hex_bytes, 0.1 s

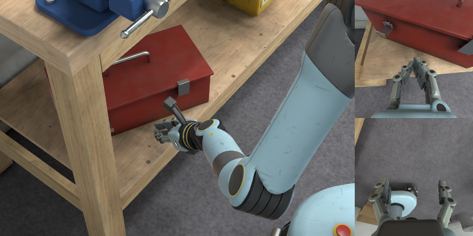R 688 958 1237, 1 100 -9, 99 0 12, 104. L -47 1196 900, -55 63 55, 70 -1 71, 0. Camera 1276, 0 78 62, 100 0 0

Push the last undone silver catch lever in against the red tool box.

80080180080080080000081B73987284A8107C1FFF
